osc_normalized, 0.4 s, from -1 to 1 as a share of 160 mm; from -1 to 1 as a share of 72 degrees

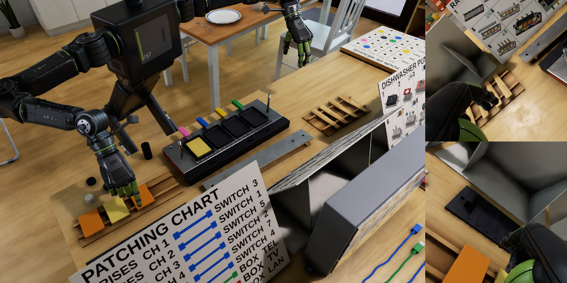R 450 -446 68, 0 0 -100, 96 -26 0, 64, tips 15 -7 124, 15 100 125, 6 43 74, -10 40 66, -21 39 59. L 533 307 174, 0 0 -100, -92 40 0, 88, tips 15 5 124, 24 -98 125, 6 -99 125, -10 -40 66, -21 -39 59. Base. Camera 980 -653 767, -48 51 -71, 76 65 -5

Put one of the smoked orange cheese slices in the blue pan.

[-0.002, -0.003, -0.251, 0.002, -0.004, -0.012, -0.33, 0.000, 0.000, 0.000, 0.000, 0.000, 0.000, 0.000, 0.000, 0.000, 0.000, 0.000, 0.000, 0.000, 0.000, 0.000, 0.000, 0.000, 0.000, 0.000, 0.000, 0.000, -0.83, 0.000, 0.000, 0.000, 0.000, 0.000, 0.000, 0.000, 0.000, 0.000, 0.000, 0.000, 0.000, 0.000, 0.000, 0.000, 0.000, 0.000, 0.000]
